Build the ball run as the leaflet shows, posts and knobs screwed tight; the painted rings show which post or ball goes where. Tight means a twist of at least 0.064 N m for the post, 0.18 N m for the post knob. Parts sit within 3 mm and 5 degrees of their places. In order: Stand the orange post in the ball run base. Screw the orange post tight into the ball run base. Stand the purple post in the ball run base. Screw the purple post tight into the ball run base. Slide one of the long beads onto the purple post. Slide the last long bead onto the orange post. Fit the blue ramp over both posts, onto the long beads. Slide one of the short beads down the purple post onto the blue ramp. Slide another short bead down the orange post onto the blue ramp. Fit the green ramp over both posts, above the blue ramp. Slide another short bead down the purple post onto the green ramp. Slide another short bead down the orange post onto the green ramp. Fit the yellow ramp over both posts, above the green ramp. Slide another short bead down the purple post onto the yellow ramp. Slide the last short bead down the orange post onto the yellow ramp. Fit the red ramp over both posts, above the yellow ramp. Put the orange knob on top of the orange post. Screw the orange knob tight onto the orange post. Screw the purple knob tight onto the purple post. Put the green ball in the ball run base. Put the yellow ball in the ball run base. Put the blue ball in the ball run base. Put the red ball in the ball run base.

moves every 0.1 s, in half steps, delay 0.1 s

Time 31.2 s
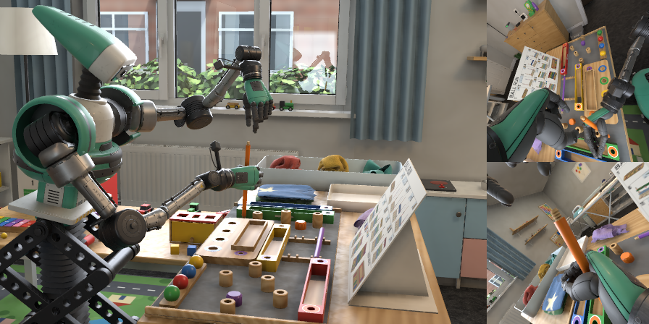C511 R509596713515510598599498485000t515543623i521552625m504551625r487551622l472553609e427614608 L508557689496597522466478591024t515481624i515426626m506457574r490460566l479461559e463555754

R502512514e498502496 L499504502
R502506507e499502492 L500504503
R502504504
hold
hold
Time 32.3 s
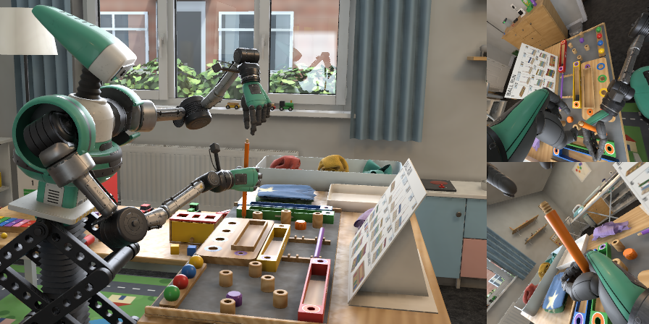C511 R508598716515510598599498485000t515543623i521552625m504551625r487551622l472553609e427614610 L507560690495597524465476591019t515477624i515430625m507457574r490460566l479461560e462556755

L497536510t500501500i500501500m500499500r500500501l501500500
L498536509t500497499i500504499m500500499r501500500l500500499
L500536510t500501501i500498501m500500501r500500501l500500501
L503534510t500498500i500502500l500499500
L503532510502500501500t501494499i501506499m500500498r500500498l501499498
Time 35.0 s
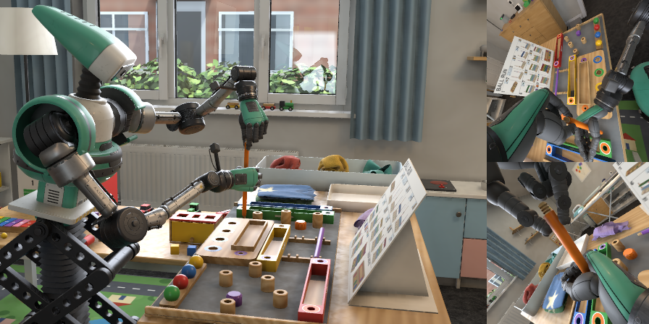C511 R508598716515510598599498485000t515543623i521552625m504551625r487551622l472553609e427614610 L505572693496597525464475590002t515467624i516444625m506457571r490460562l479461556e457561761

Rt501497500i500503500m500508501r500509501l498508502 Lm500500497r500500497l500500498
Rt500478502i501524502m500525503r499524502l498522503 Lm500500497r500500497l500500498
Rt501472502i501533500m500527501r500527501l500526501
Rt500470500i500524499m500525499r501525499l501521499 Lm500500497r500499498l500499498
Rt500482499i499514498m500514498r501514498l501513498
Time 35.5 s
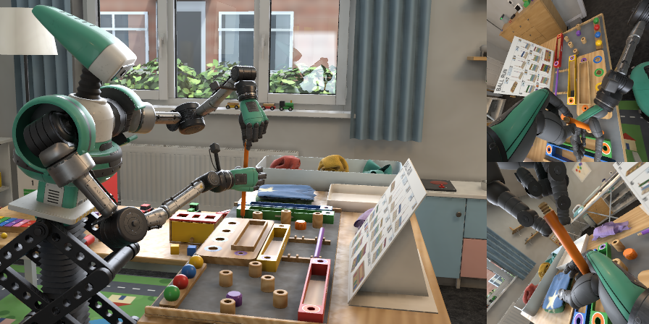C511 R509598716515510598599498485048t515516625i522581626m504579626r487579623l471579611e427614610 L505572693496597525464475590002t515467624i516444626m507456566r490460558l479460553e457561761

Rr500507498l502509498 Lm500500497
Rt500497500i500503500 Lm500499498r499499499l500499499
Rr500501500l501503499
hold
Lm500499499r500499499
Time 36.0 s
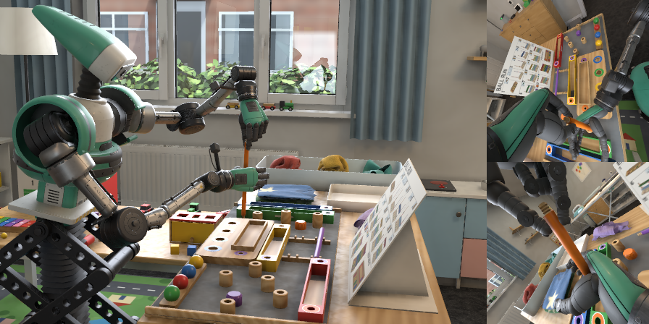C511 R509598716515510598599498485064t515507624i521586625m504586625r487587622l473589609e427614610 L505572693496597525464475590003t515467624i516444626m507455563r490459557l478459551e457561761

hold
hold
R500502493
R497502480e500504460
R497504458e502502434
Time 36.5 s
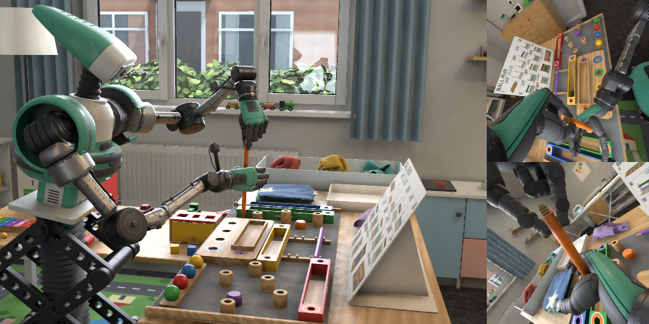C511 R508598715516510598599498485064t515507624i521586625m504586625r487587622l472589609e427614609 L505572693496597525464475590003t515467624i516444626m507454563r490458556l478459551e457561761

R495504439e497502420
R494504428
R491504426
R490504423
R490504423
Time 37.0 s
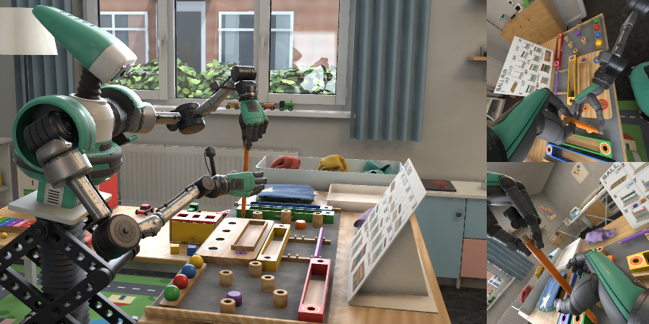C511 R506598697516510598599498484064t515507624i521586625m504586625r487587622l472589609e426614592 L505572693496597525464475590003t515467624i516444626m507454563r490458556l478459551e457562761

R495502424494500501500
R498500426488500503500
R504498428478500503500
R510498430471500506500
R513496432467500508500 L503500502
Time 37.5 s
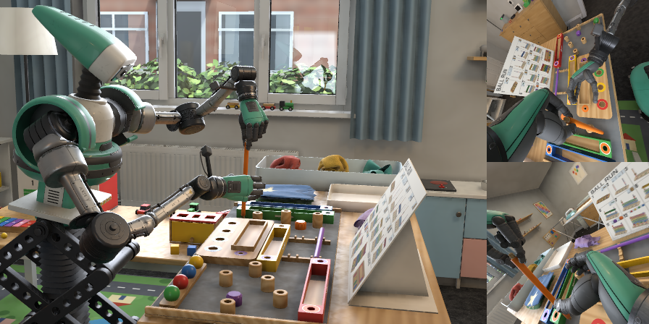C511 R504598677516521596599498484064t515507624i521586625m504586625r487587622l472589609e424608571 L505572693496597525464475590003t515467624i516444626m507454563r490458556l478459551e457562761

R512496434464498508500 L503498502
R512496434465498506500e511410428 L504494501
R513496435465500506500 L504490501
R513498442465500506500 L503486500
R511502451465500506500 L503480500
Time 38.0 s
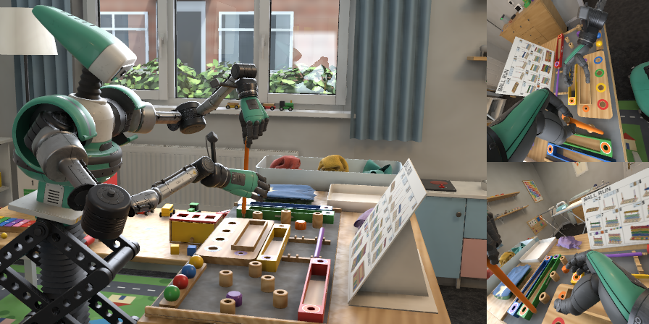C511 R507598658514551585599499484064t515507624i521586625m504586625r487587622l472589609e429587554 L506570693496597525464475590003t515467624i516444626m507454563r490458556l478459551e457561761

R511504466465500506500 L504476501
R510506477465500506500 L506474499
R513508482465500506500 L511474496496500499500
R513510482465500506500e516462499 L516478489493500500500t503485495r500499499
R512510484465500506500 L520484483490500500500
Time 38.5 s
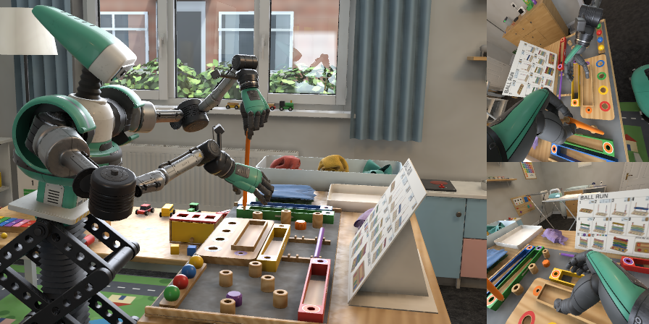C511 R509600649511575565599500484064t515507624i521586625m504586625r487587622l472589609e433576552 L507563691496597523464477590003t515467624i516444626m507454563r490458556l478459551e460558758

R514510485464500505500 L526490479487500498500
R514512485464500505500 L524498478485500496500
R512510487465500506500 L522502484486500499500
R512510487465500506500 L521504486486500499500
R512512484465500506500 L520506487487500498500
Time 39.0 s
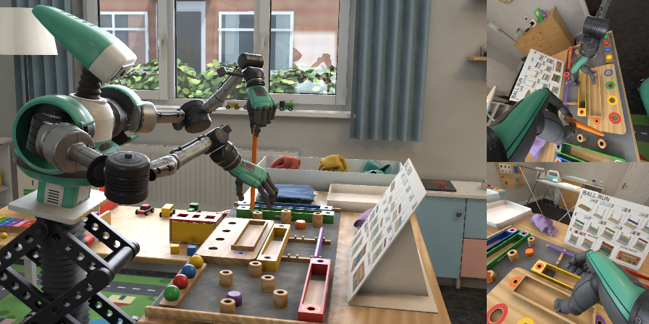C511 R511602644506592538599500484064t515507624i521586625m504586625r487587622l472589609e440569557 L512561685497599512464488593003t516467624i516444626m507454563r490457556l478459551e462559755

R513512482466500505500 L516506489490500497500
R513512482466498505500 L513504492491500498500
R512512484466500505500e513474512 L512506494493500500500
R511510486469500504500 L511506496493500500500
R510508490478500503500 L507504498
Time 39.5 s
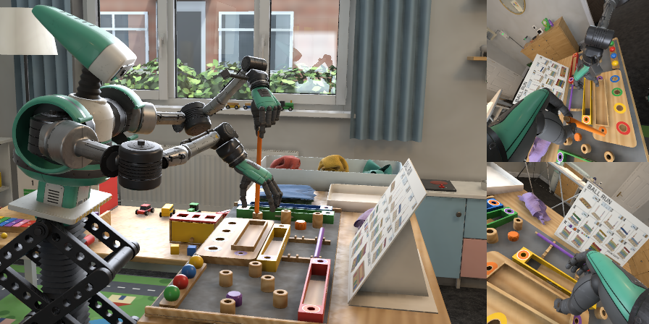C511 R513605637502600509599500484064t515507624i521586625m504586625r487587622l472589609e447563564 L515562682498600503464496593003t516467624i516444626m507454563r490457556l478459551e462561754

R506506495486500502500
R504504498492500501500 L503502500
hold
hold
hold
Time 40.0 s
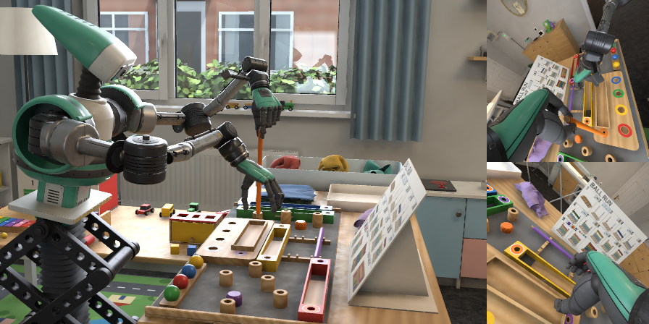C511 R514606636500600499599500484064t515507624i521586625m504586625r487587622l472589609e449561567 L516562681499600502464498593003t516467624i516444626m507454563r490457556l478459551e463561754

L503504502497500500500t501486496
L503506502
L503508502497500500500
L503510502496500499500
L502512504e494500508
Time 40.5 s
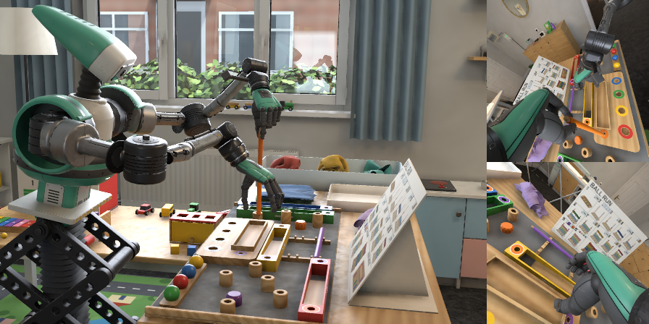C511 R514606636500600499599500484064t515507624i521586625m504586625r487587622l472589609e449561567 L516563681499600500464500593003t516467624i516444626m507454563r490457556l478459551e462563755

L501514506496500499500
hold
L503508502
hold
hold
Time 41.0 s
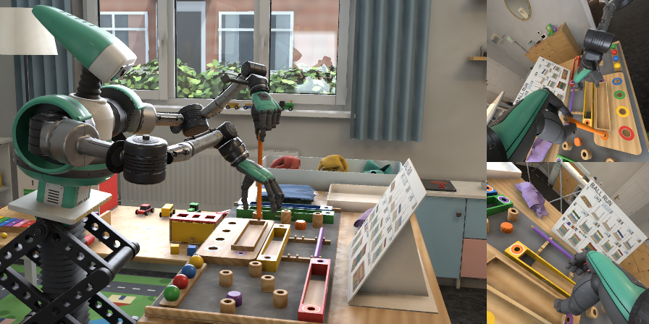C511 R514606636500600499599500484064t515507624i521586625m504586625r487587622l472589609e449561567 L515565682500600498464502593003t516467624i516444626m507454563r490457556l478459551e460563757

hold
hold
hold
hold
L500504503
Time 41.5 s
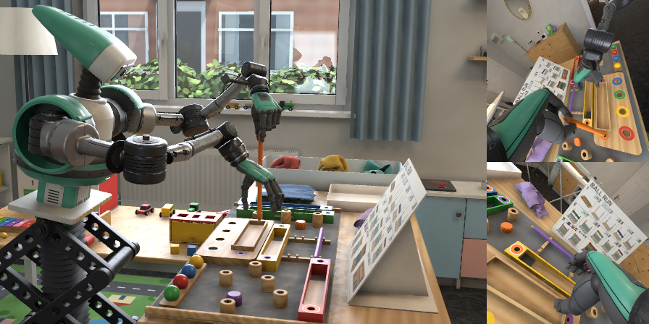C511 R514606636500600499599500484064t515507624i521586625m504586625r487587622l472589609e449561567 L516565682499600498464502593003t516467624i516444626m507454563r490457556l478459551e460563757

hold
L500504503
hold
L503506502
L503508502
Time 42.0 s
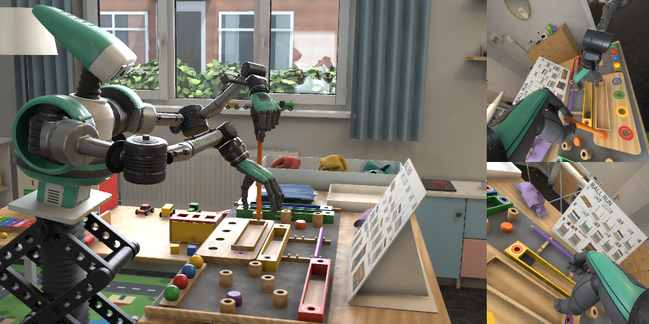C511 R514606636500600499599500484064t515507624i521586625m504586625r487587622l472589609e449561567 L515565682500600498464502593003t516467624i516444626m507454563r490457556l478459551e460563757

hold
L503506502
hold
L503506502
L503506502
